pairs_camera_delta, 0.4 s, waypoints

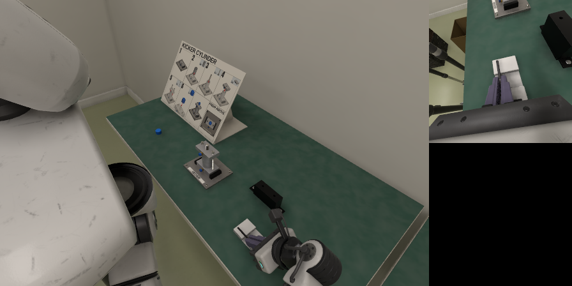R 101 267 680, -45 16 88, 78 -41 47, 5. Base. Camera 669, 1 -75 -66

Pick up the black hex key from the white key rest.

position x=+0 y=-15 z=-13 rotation rx=-0.1 ry=+0.0 rz=+0.0 grip=-4 | base forward=+0 left=+0 turn_left=+0.0
